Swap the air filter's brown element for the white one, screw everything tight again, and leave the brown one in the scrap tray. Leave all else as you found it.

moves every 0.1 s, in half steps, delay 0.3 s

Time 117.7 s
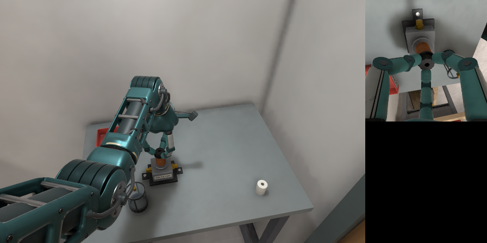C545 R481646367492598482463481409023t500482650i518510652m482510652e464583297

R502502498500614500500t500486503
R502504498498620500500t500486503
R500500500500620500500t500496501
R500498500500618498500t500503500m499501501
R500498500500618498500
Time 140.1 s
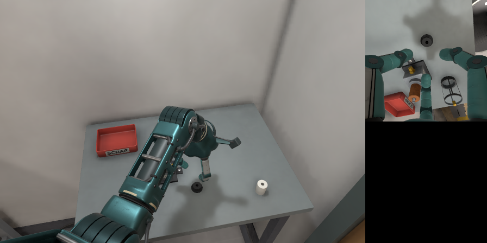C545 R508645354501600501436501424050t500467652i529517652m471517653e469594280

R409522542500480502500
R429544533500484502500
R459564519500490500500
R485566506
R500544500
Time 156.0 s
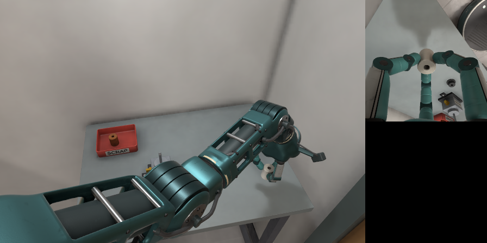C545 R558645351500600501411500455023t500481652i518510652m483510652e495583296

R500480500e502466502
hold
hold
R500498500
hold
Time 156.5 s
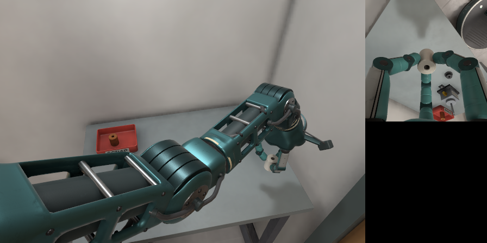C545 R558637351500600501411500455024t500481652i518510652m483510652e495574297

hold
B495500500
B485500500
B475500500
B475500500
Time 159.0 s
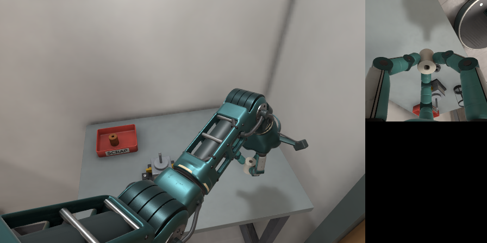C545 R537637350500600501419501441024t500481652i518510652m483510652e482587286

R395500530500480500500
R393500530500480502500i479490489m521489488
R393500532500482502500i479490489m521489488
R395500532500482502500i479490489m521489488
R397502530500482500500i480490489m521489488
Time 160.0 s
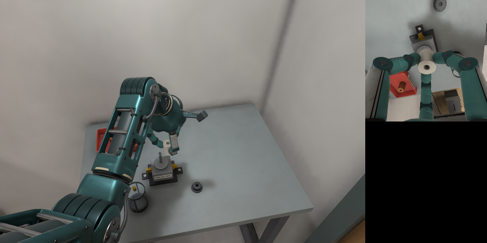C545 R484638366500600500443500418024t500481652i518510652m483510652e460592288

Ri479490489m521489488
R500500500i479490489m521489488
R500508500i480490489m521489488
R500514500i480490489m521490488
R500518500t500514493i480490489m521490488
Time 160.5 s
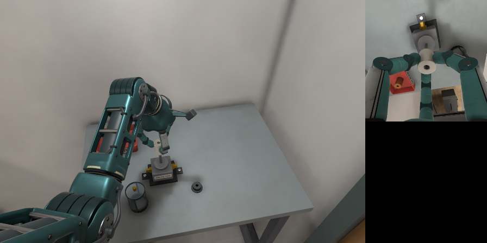C545 R481639367499600500444500417024t500481652i518510652m483510652e459592288

R500516500i479490489m521490488
R500510500t500515493i479490489m521489488
Ri479490489m522489488
Ri479490489m522489488
Ri479490489m522489488
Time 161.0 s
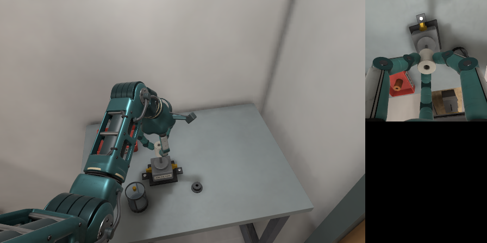C545 R481642367499600500444500417024t500480652i518510652m483510652e459592288

Ri479490489m521489488
Ri479490489m521489488
R502500498i479490489m521489488
Ri479490489m521489488
Ri479490489m521489488
Ri479490489m521489488
Ri479490489m521489488
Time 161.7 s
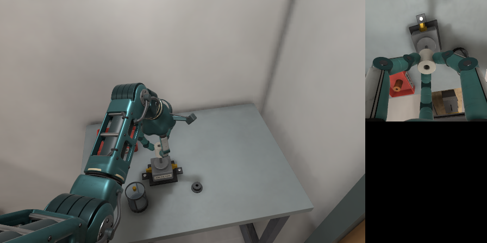C545 R481642367499600500444500417024t500481652i518510652m483510652e460592288

Ri479490489m521490488
R500514500i479490489m521490488
R500540500i479490489m521490488
R500554500i479490489m521489488
R500550498i479490489m521489488
R502532498i479490489m521489488
R502514498i479490489m521489488
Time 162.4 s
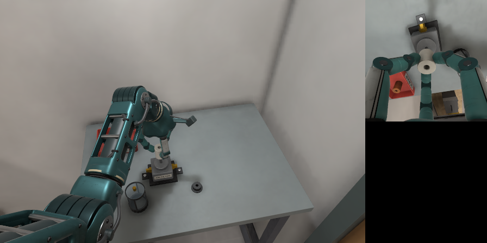C545 R481647367499600500444500417024t500481652i518510652m482510652e459593287

Ri479490489m521490488
Ri479490489m521490488
Ri479490489m521490488
Rt500508497i489495495m511494495
Rt500499500i499500500m501500500
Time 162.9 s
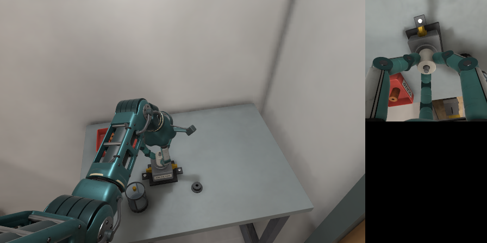C545 R481653367499600500444500417024t500481652i518510652m482510652e459593287

R502502500500502500500i501500500m499500500
Rt500499500i501501500m499500500
R500502500t500498500i502501500m499501500
R500500500500502500500t500497500i502501500m499501500
Rt500491500i507504500m493504499
Rm492505499
R500484500m494503500
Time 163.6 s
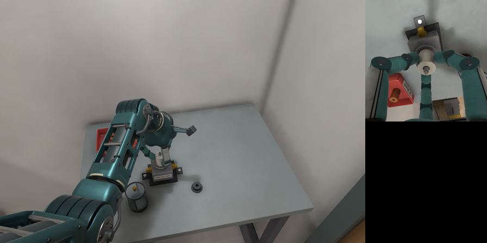C545 R481653367499600500443500418030t500477652i520512652m479512653e459593287

R500456500
R513436494t500499500
R534432485500502500500m501500500
R561450470500506500500
R584476461500512500500
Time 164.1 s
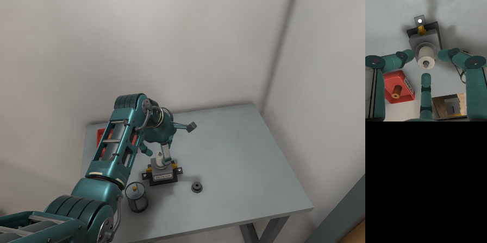C545 R482645366500600501443500418046t500469652i526515652m472516652e460593287

R595502456498516500500
R595518456498516500500
R576544464500512500500
R550576477500508500500
R524590489
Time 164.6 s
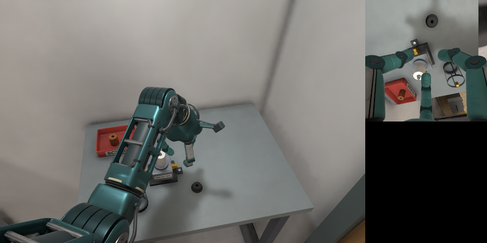C545 R502640357500600500435500424046t500469652i527515652m473516652e467594283

R506582497
R500558500
R498528500
hold
R500500500
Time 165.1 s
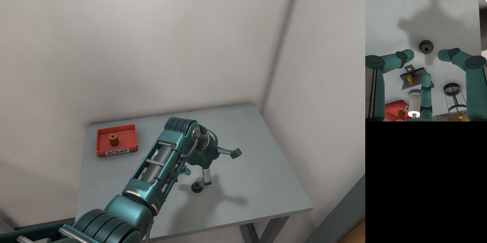C545 R509660353499600500432499427046t500469652i527515652m473516652e470594281

hold
hold
R498524502
R496550501
R496562499
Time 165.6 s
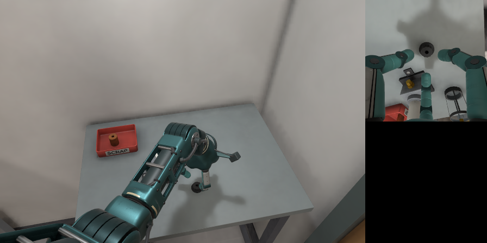C545 R509660354499600500432500427046t500469652i527515652m473516652e470594281

R498556500
R500536500
hold
hold
hold
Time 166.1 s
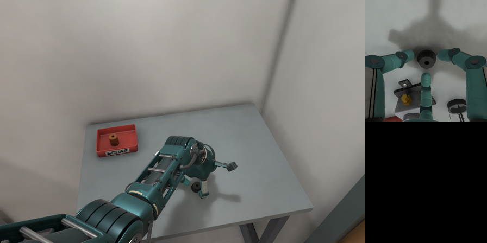C545 R509673354499600500432500427046t500469652i527515652m473516652e471592285

Rt500502500i498499500m502499500
Rt500508500i493496500m507496500
R500500500500502500500t500511500i490494500m510494500
Ri493496500m507496500
Rt500508497i489494495m511494495
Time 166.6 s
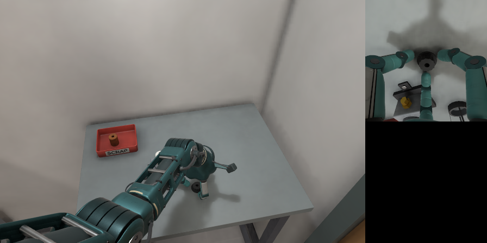C545 R509673354500600500432500427040t500472652i524514652m475514652e471592284

R500500500500502500500t500520490i475486485m525486485
Rt500527484i467481475m534481475
R500494500t500529482i464479470m536479470
R500466500i463479469m537479469
R500434500t500527483
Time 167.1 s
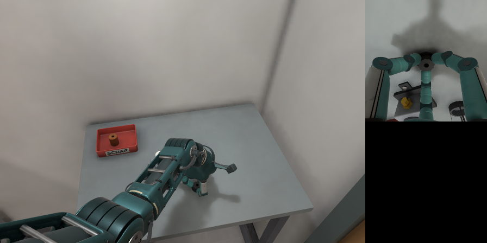C545 R509673354499600500431500428021t500483650i517510652m483510652e471592285

R498406500500498500500t500527484i464479470m536479470
R496392499t500526484i464479471m536479471
R490390503500494500500
R478396511500490500500
R448424525498480502500t500525485i465480472m535480472
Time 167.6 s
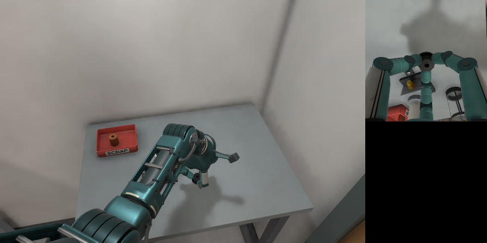C545 R509655354500600501431501427020t500483650i517510652m483510652e469595280

R420454540498470502500i466480473m534480473
R403482547498466500500t500524486i467481474m533481474
R401496547500466500500
R416516537500470500500t500523487m533481475
R442530526500478502500i468481475m532481475
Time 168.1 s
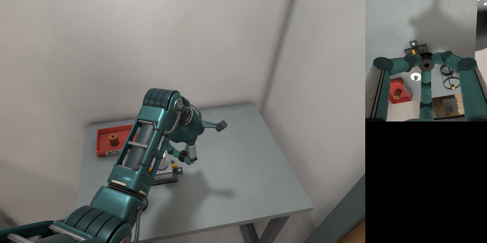C545 R494638361500600500447500415020t500483650i517510652m483510652e465594284

R472526514
R491510505
hold
hold
R500506500
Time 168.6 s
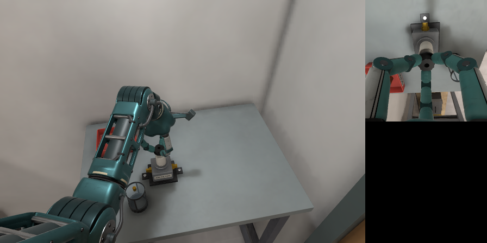C545 R481643367500600500461500408020t500483650i517510652m483510652e460593286

R500512500
R502516500
R502514500
hold
R500502500
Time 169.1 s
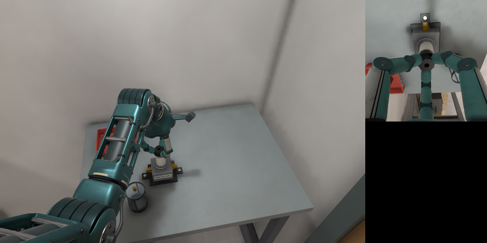C545 R481645367499600500461500408020t500483650i517510652m483510652e461593286

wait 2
R500504500
R500506500
hold
R500506500500510500500
R500508500500548500500
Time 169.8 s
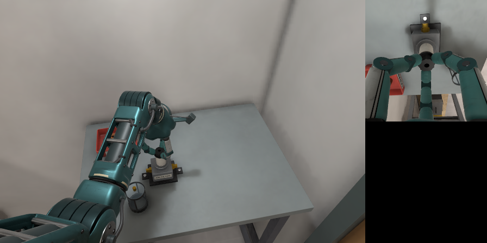C545 R481646367499600500461500408020t500483650i517510652m483510652e461593286

R500508500498588500500
R500508500498610500500
R500508500500616500500
R500508500500618498500
R500508500500614498500
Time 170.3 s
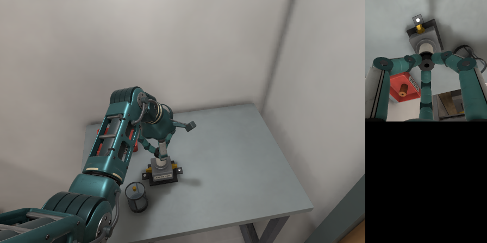C545 R481646367499600500421499439020t500483650i517510652m483510652e458590291

R500508502498604498500
R500508502498594500500
R500504502498574500500
R500498500500542500500
R500492500
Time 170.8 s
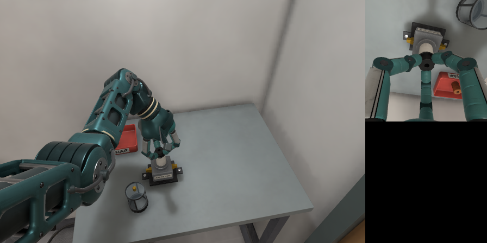C545 R481646367500600501404500529020t500483650i517510652m483510652e458575307

hold
hold
hold
hold
R500500502498462500500
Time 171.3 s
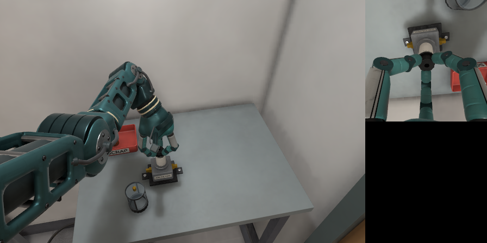C545 R481645367500600501411499546020t500483650i517510652m483510652e458571310

R500500502498420500500
R498502498500396500500
R501500496502390500500
R501500496502386500500
R502500498502384498500
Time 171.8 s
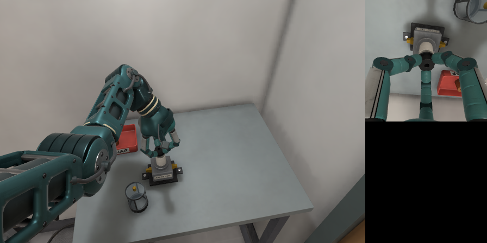C545 R481645367500600500401500512020t500483650i517510652m483510652e457577306

R502502500502384498500
R502502500500386500500
R502500500502418500500
R502500500502462500500
hold
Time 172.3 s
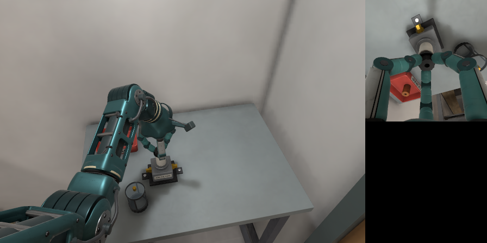C545 R481645367500600500438500421020t500484650i517510652m483510652e458592289

hold
hold
hold
R500508500
R500514498i468482476m532482476
R500512500
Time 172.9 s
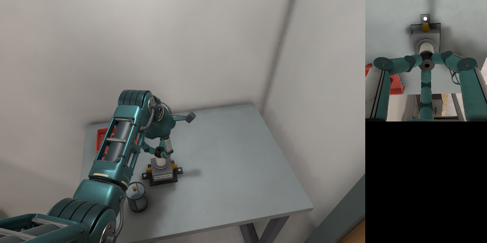C545 R481645367500600500461500408020t500484650i517510652m483510652e461593286

R500510500500510500500
R500510498498548500500
R500510498498588502500
R500510500498610502500
R498510500500616500500
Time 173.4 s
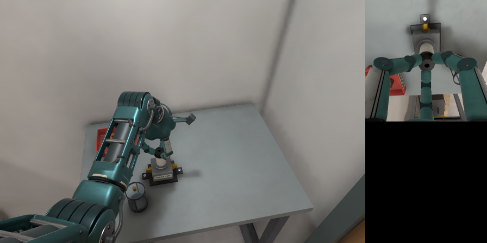C545 R481646367499600501449500414020t500484650i517510652m483510652e460593287

R498510500500618498500
R498510500498616498500
R500510502498604498500
R500510502498590500500
R500508502498574500500
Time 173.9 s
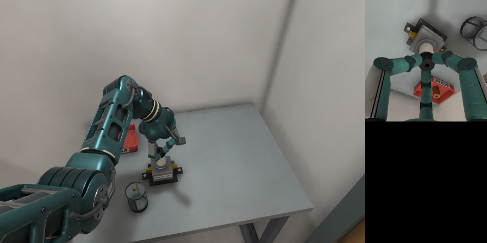C545 R481646367499600501400499496020t500484650i517510652m483510652e457583300

R500500502498544500500
R500494502498518498500
R500492502500504498500
hold
R500496500t500521488m531482477
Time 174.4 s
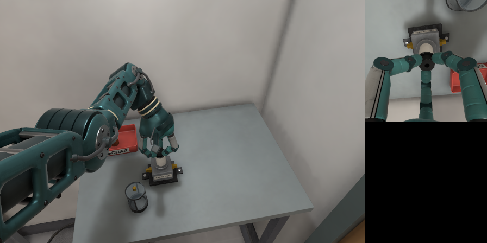C545 R481646367500600500411499546020t500484650i517510652m483510652e459570312

hold
R500502500500488500500i469482476
R500502500500452500500
R498500500500418500500
R500500498500396500500
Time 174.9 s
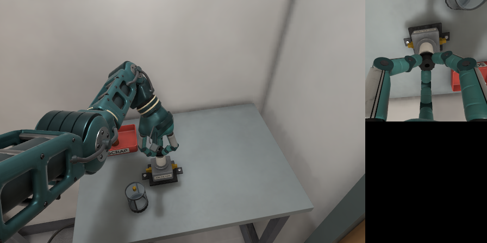C545 R481645367500600501411500546020t500484650i517510652m483510652e458570311

R500500498500388500500
R502500498500386498500
R500500500502384498500
R500502498502384500500
R502502498502388500500
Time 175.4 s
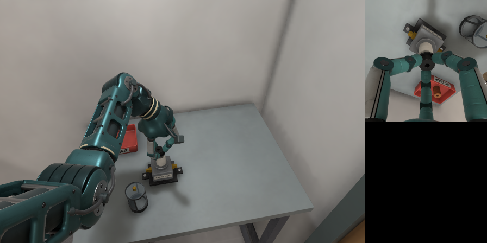C545 R481645367499600500409499458020t500484650i517510652m483510652e457588294

R502500500502426500500
R502498500502470500500
R500500500
hold
hold
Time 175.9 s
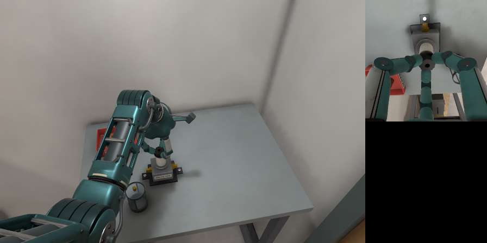C545 R481645367500600501461501408020t500484650i517510652m483510652e460593286

hold
hold
R500500498
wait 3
R500510500
R500516500
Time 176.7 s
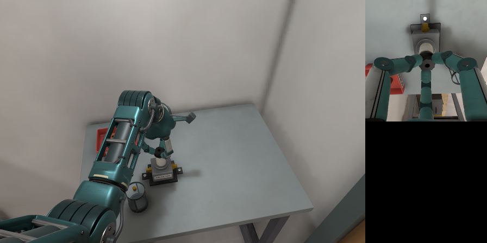C545 R481645367499600501461500408020t500484650i517510652m483510652e460593286

R500514498498502500500
R500512498498510500500
R498512498498546502500
R498512498498588502500
R498512498498612500500
R498512498498616500500
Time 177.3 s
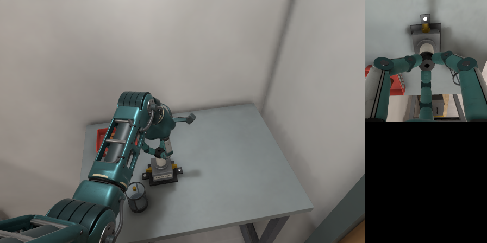C545 R481646367499600501456501410020t500484650i517510652m483510652e460593287

R498512498500616500500
R498512500498614498500
R498512500498604498500
R498512500498592500500
R498510500498576500500
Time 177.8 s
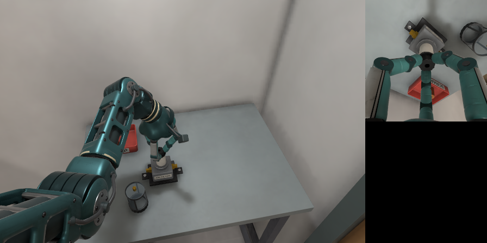C545 R481646367499600502401499486020t500484650i517510652m483510652e457583300

R500502500498544500500
R500494500498516498500
hold
R500494500
hold
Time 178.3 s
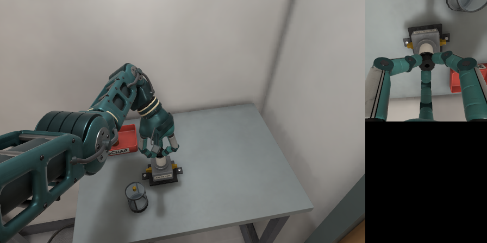C545 R481646366500600501411499546020t500484650i517510652m483510652e458571311

hold
hold
hold
R498502502
hold
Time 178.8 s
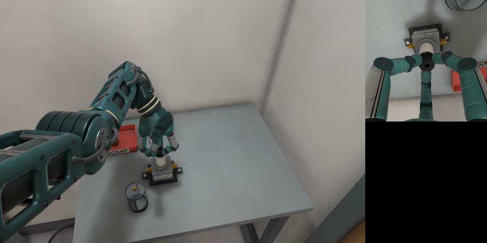C545 R481645366501600501412500547020t500484650i517510652m483510652e458571311

hold
hold
R500500502500462500500
R500500502500424500500
R500502500500400500500
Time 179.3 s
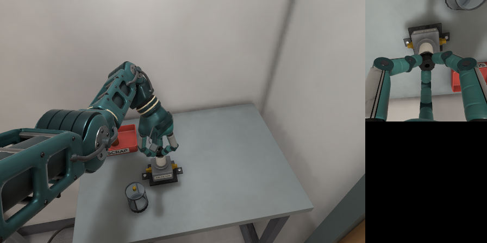C545 R481645367501600500412500547020t500484650i517510652m483510652e458570311

R500502498500390500500
R500502498502384500500
R502500500502384500500
R500500500502384500500
R502502500502384500500
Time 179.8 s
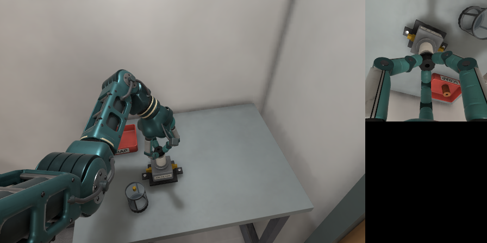C545 R481645367500600500403500474020t500484650i517510652m483510652e457587295

R502500500502414500500
R502500500502458500500
hold
hold
hold
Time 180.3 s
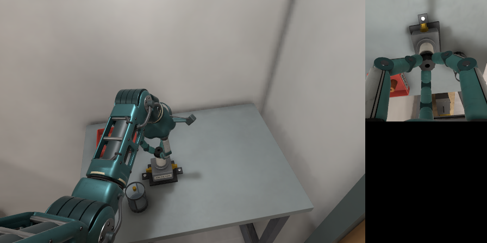C545 R481645367500600500460500408020t500484650i517510652m482510652e460593286

hold
hold
R500500498
hold
R498500498
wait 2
R502500502494502501500
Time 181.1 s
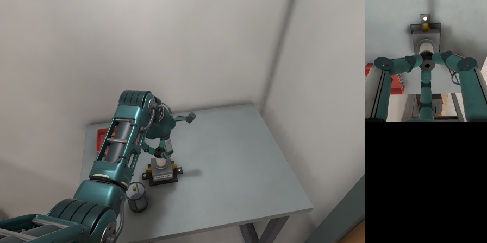C545 R481645367499600501461500408020t500484650i517510652m482510652e461593286

R501500504487502504500
R501500504483502506500
R501500504485504506500
R502502502489502505500
R500504500
R500504500500500500500
